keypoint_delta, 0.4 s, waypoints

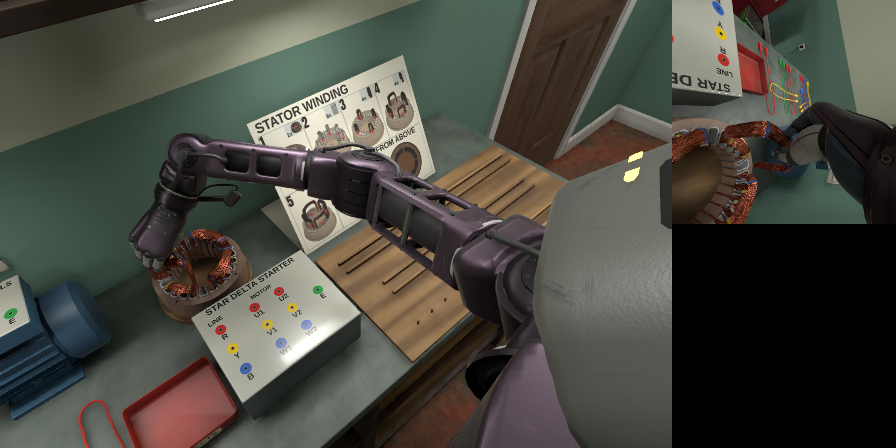R -318 518 392, -42 90 9, -25 -2 -97, 0, tips 13 33 105, 14 49 105, 6 37 58, -8 34 51, -18 34 46. Base. Camera 674, -3 74 67, 100 4 0

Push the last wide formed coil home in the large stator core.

R496500500508503503508504503t500506498i500496499m500500500r500500499l500500500 B500500500
